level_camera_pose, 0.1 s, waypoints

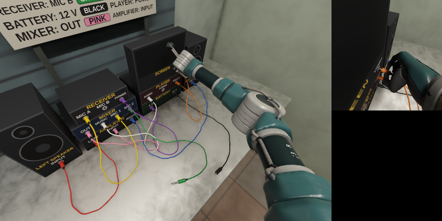R 79 471 684, -32 87 37, 74 -2 68, 2, tips 17 34 106, 18 57 108, 7 45 63, -10 43 56, -22 42 50. Base. Camera 650, 0 74 67, 100 0 0
R520618421468587537574498568002t500500500i500500500m500500500r500500500l500500500 B500500500

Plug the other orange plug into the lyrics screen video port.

R519616422467586539574497567000t503517491i504483489r500499500l501499501
